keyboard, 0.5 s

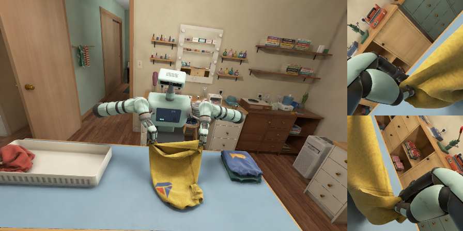R -62 473 701, 4 100 -7, 62 -8 -78, 0, tips 14 37 103, 18 47 106, 4 41 103. L 205 473 723, 0 100 -8, 1 8 100, 0, tips 13 -39 103, 19 -48 107, 3 -43 104. Base. Camera 1514, 5 41 91, 99 -11 0

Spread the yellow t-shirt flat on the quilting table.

R> f17 w16 i3 q1 j2 L> a5 f17 w17 i3
